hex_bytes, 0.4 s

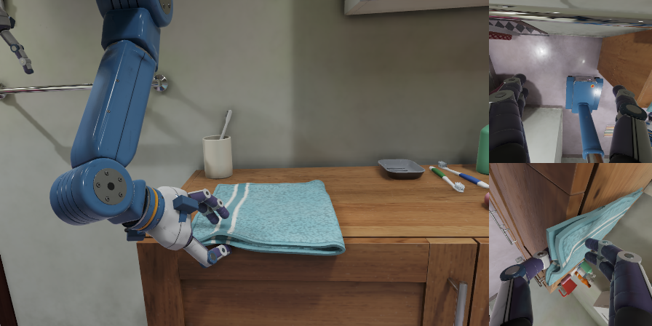R -54 254 533, 56 54 62, -19 -65 74, 43, tips 0 -31 146, 12 30 146, -12 30 147. L -595 -39 873, 0 100 0, 100 0 -10, 126, tips 0 75 145, 12 -74 147, -12 -74 147. Camera 267, -1 25 97, 100 5 0

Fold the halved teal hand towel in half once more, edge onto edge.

7AE8227B3800800800C798008488008007B88008007A8800800800800800800800000800800800800800800800800800
